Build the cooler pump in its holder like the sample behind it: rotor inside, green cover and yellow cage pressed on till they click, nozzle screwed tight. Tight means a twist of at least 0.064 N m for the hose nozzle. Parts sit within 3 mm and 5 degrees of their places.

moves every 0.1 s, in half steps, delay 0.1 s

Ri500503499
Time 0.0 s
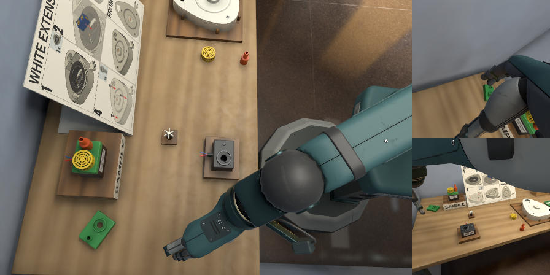C571 R513639251500600500412500453096t515488623i521606624m504606625e615578310

Ri502510496
hold
Ri502509496
Ri501508495
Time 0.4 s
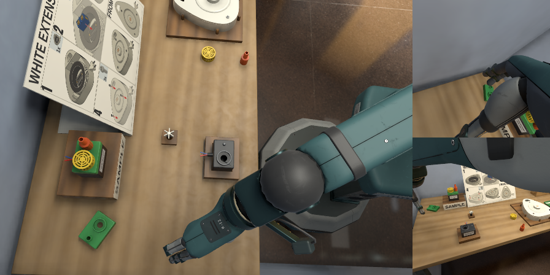C571 R513639251500600500412500453096t515488623i523615620m504606625e615578310

Ri501509495
Ri501511492
hold
Ri500504497
Ri500504497
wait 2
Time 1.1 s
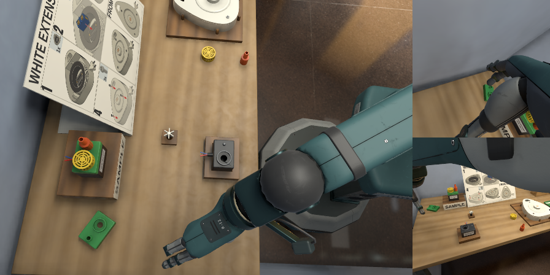C571 R513639251500600500412500453096t515488623i524627613m504606625e615578310

R481516505503498501500
R461534510508494504500
R440550516510490505500
R427560521514488508500
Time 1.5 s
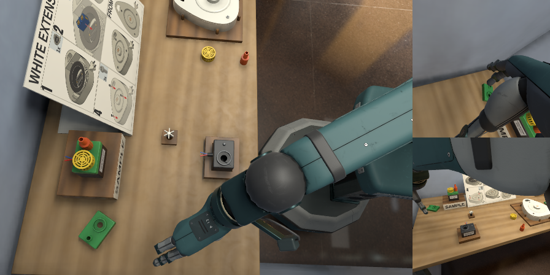C571 R506646253498600505414501449096t515488623i524628613m504606625e608582308

R420566525514488508500
R420566525514488508500
R415564525514488508500
R412564522514486508500
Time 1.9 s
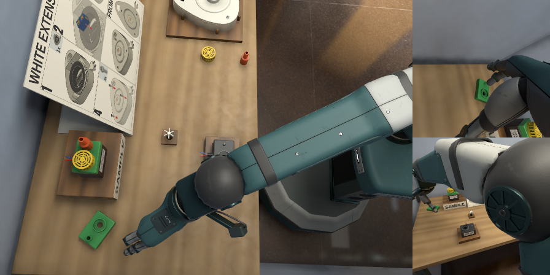C571 R488660259492599515419503441096t515488623i524628612m504606625e593594305

R413562524514486508500
R420556525513488506500
R436542522510490505500
R454530515506494504500
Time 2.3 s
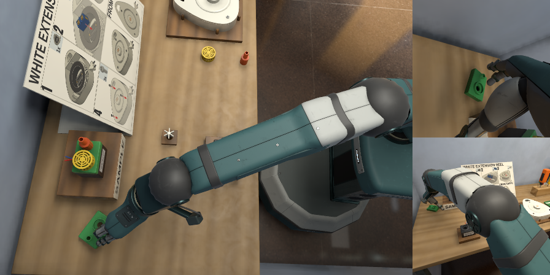C571 R470672264487596524425506435096t515488623i524628612m504606625e580612303

R477514508503496503500
hold
hold
Ri500501499
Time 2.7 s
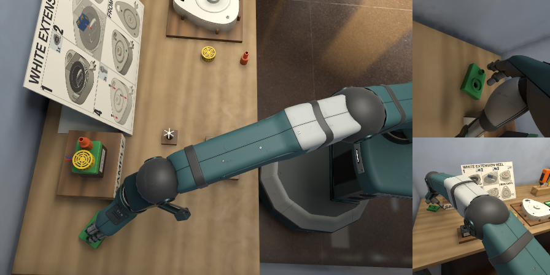C571 R467674265486596525426507433096t515488623i524628612m504606625e577616303

R500502500
R501512502
R501524504501498502500i500503498
R501530502
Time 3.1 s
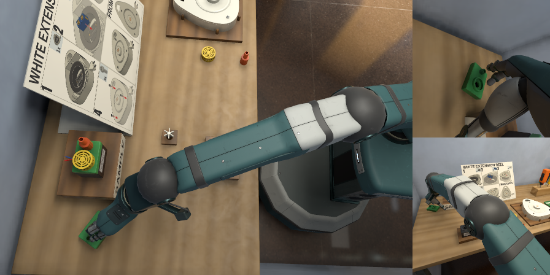C571 R467676265485596525426506433096t515488623i524626614m504606625e577615303

R500528500
R500522500
R501514502
R504504500499500498500
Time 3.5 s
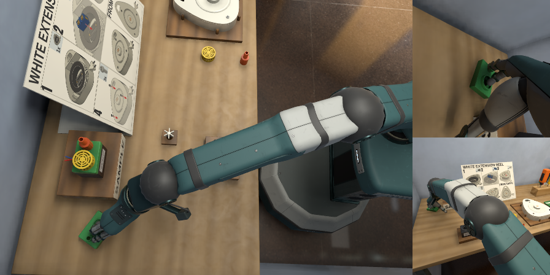C571 R467682265485595526426506433096t515488623i524629611m504606625e577616303

R509500501500500496500
R516496503504498492500
R522494507505498490500
R534492511507498485500
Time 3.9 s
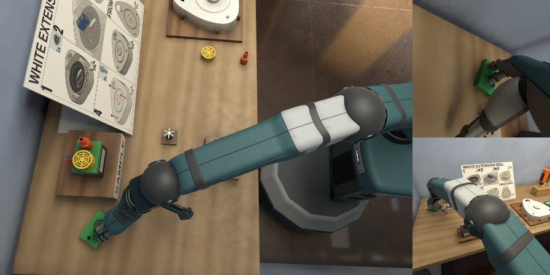C571 R471681266489595528427511432096t515488623i524629611m504607625e578615303

R546490515509498479500
R552488515510498475500
R554486514511498472500
R556486513511498472500m501499500
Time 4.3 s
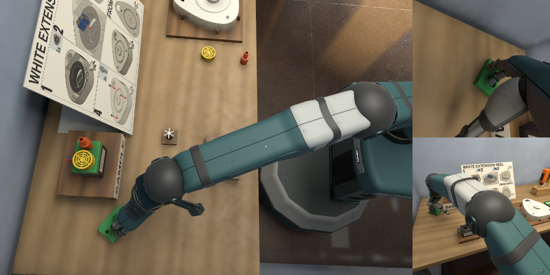C571 R482679269505594534432528432096t515488623i524629611m504607625e580611303

R559486515511500472500m501498500
R561486514510500471500m500499500
R560486512509504471500
R558488508507518472500m500501500
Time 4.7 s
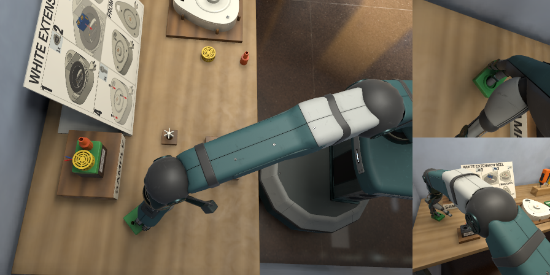C571 R494676272522589540439544435096t515488623i524629611m504606625e581609303

R558490500506534475500
R553492489502552478500
R553494481504568482500
R545496477502576489500
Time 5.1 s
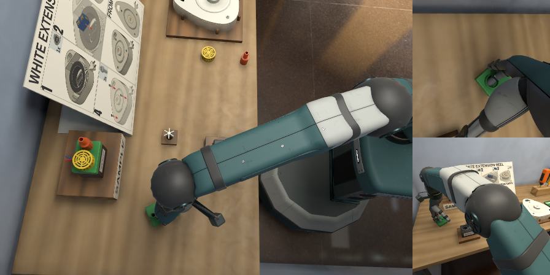C571 R509673270552581528428559462096t515488623i524629611m504607625e584606302

R534500477500578496500
R518500474499578498500i501502498
R504500471500580500500i501505496
R493500470500580500500i501506494
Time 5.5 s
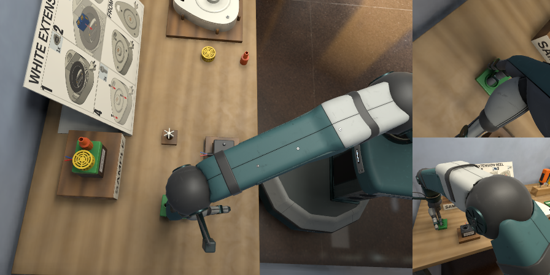C571 R514673264560580498420560503096t515488623i524629611m504607625e587601302

R488500473500580500500m499499500
R480502475500580500500i500506494
R475502479500580500500i499503497
R472500483500580500500i499504496
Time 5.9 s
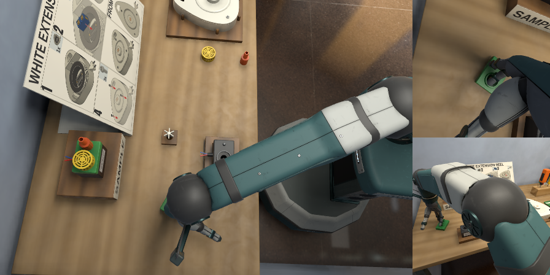C571 R511673257548580463436560548096t515488623i525633608m504606625e587602301

R470500488500578500500m501500501
R469502492500580500500i499504496
R469502497500580500500m501500500
R467500502500580500500
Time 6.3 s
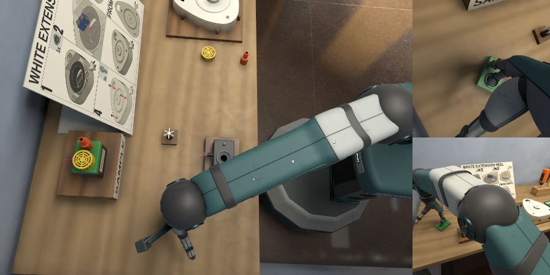C571 R503673253518580442476560576096t515488623i524633608m504606626e585606299

R466500506500578500500
R473500508500566500500
R481498507500550500500i499504496
R496490501500514500500
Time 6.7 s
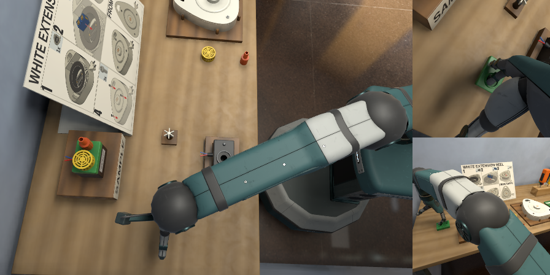C571 R495673255484580442522560577096t515488623i523634607m504606625e582611298

R508482497500484500500
R509468497500482500500
R506460498
R502472499
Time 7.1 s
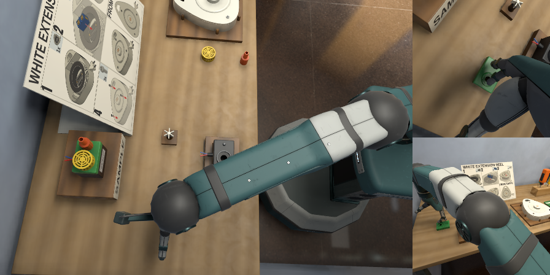C571 R496667254489580441515560579096t515488623i522635606m505606625e583610298

hold
hold
hold
R499502520498484507500t500516501i499463519m500488500
R496506542496466512500i499459519
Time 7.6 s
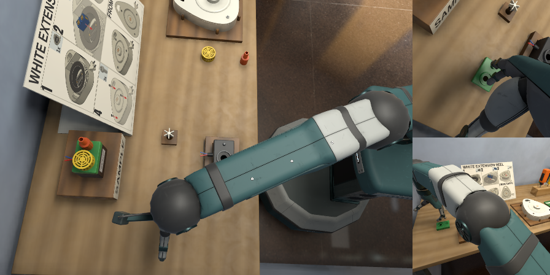C571 R496666254489580441515560579096t515488623i522635606m505606625e583610298

R493508567497448520500t500514501m500488500
R489510581500434528500t500509500i500486501m500488500
R491506591505426530500t500507500i500489500m500488500
R492502595511424534500t500505500i500487500m500488500
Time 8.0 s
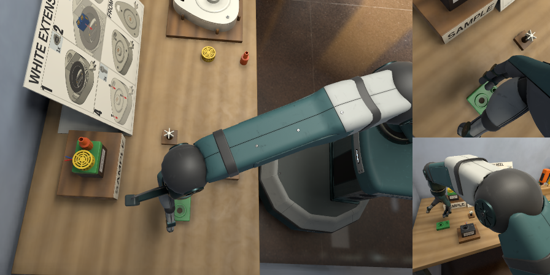C571 R495668269503578438469560574068t515507625i521592625m505588625e590595310

R493504596517426534500t500506500i500488500m500488500
R493504596523428534500t500507500i500488500m500493500
R493502596528428536500t500509500i500495500m500495500
R494500594535432536500t500504500i500495500m500497500
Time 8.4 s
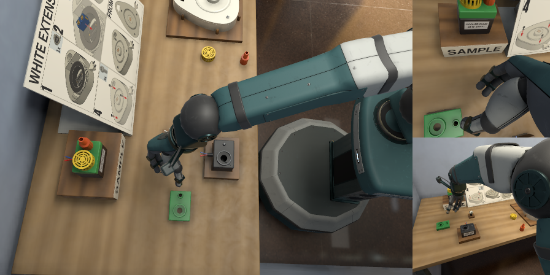C571 R494669291513588455420536548045t515515625i521576625m505575625e597587319

R497500589538436533500t500503500i500497500
R499504579538444529500i500498500
R501504561532458522500t501512498i500493499m500496499
R501502542523472515500t500504499i500497499m500498499
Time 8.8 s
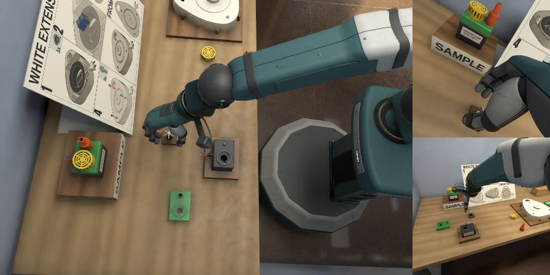C571 R493670309504599485401506512038t515519625i521573625m505573625e602583325

R499502522514486508500t500499500i500501500m499501500
Rt499496501
R501500502500500500500
R501500502500500500500
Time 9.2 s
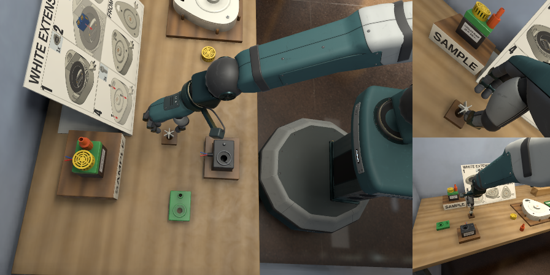C571 R493670314500600493400500502036t515521624i521572625m504573625e603583325

hold
Rt500496501i499505502m500496498
Rt500486501i498516502m501483487
Rt500476500i496525500m502472467
Rt500473498i495524497m502478459
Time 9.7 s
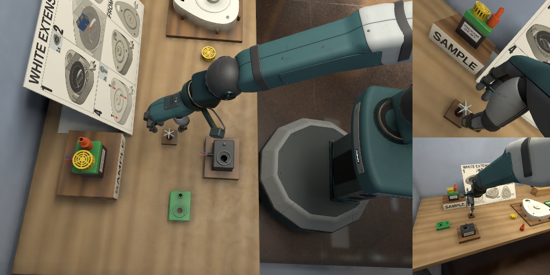C571 R493670314500600493400500502048t515508626i519589627m505553609e603583325

Rt500480497i496517496m501490467
Rm501498486
Ri500503499m500499494
Rm500500497
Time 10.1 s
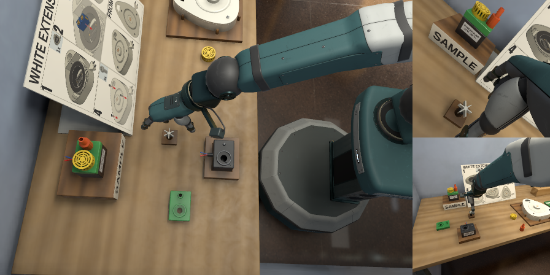C571 R493670314500600493400500503070t515489623i515606624m506543577e603583325

Rm500501497
hold
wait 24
R500520500t500510502i499490502
R498538501498502501500t500517502i499482502
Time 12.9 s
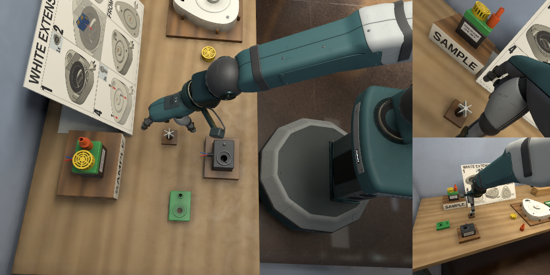C571 R493670314500600493400500503071t515488623i516605624m506544574e602583325

R498542501t501516501i500484501
R500536500t500511500i500489500
R500520500t500511500i500489500
Rt500513500i500489500
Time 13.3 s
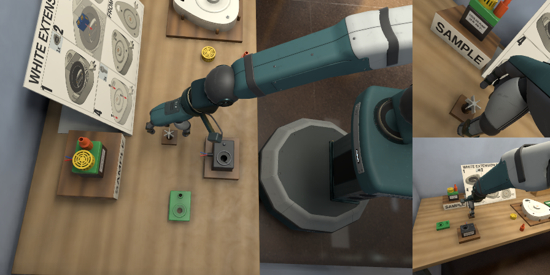C571 R493678314499600493400500503044t515506625i515587625m506544574e600585325

Rt500512500i500489500
Rt500508500i500495500
Rt500502500i500496500
Rt500498500i500499500
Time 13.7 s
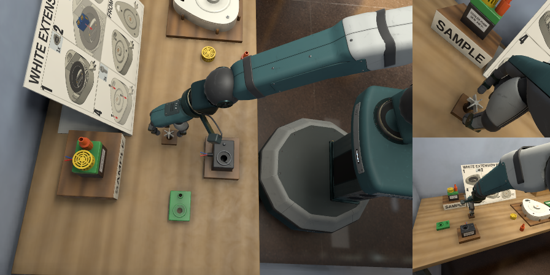C571 R492679314499600493400500503024t515520625i515574626m506544574e599585325

R502502499t500502499i500494499
R504504500t500505500i500494500
R504504500t500505500
Rt500504500i500496500
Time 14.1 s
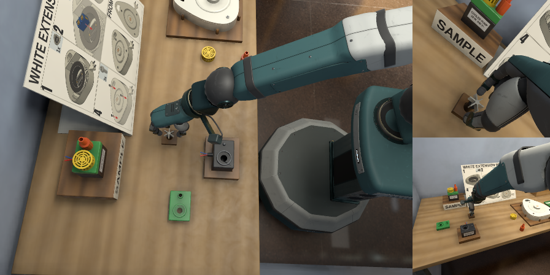C571 R493680314499600493400500503019t515522624i515569625m506544574e600585325

Rt500505500i500494500
Rt500505500i500494500
Rt500505500i500495500
Rt500505500i501494500
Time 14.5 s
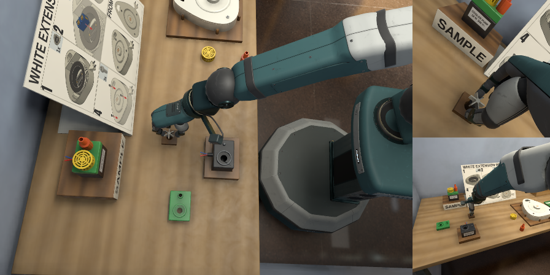C571 R493680314499600493400500503011t515527624i515563626m506544574e600585325

Rt500505500i501494500
Rt500501500i500497500
Rt500504499i500495498
Rt500508497i501491496m500500497
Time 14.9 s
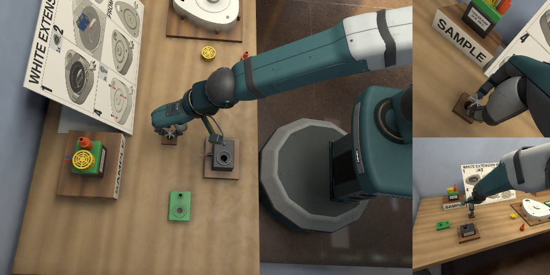C571 R493680314499600493400500503007t515530625i516560626m506544574e600585325

Rt501511497i502489496
Ri502491497m500500497
R500498500t501510497i501492497m500500497
R501496502i501492497m500500497
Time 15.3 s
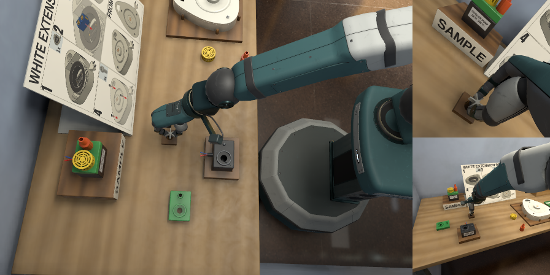C571 R493680314499600493400500503003t515532624i516557625m506544571e600585325

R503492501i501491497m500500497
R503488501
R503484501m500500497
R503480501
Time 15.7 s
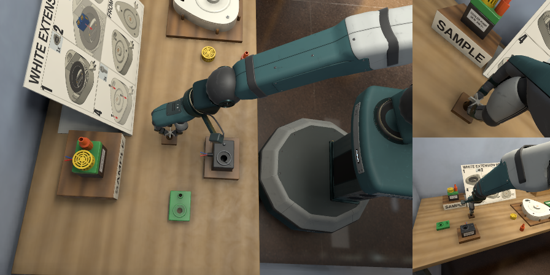C571 R493678314499600493400499503003t515533624i516558625m506544568e601584325

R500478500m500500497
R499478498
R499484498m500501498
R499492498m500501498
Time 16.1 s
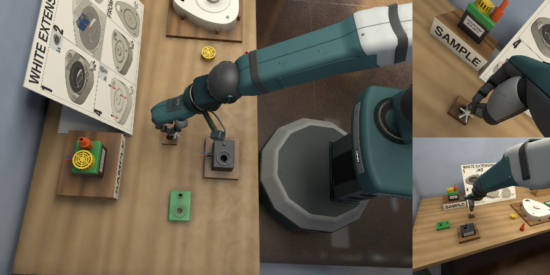C571 R494673314499600493400500503000t516539622i517551623m506544564e602583325

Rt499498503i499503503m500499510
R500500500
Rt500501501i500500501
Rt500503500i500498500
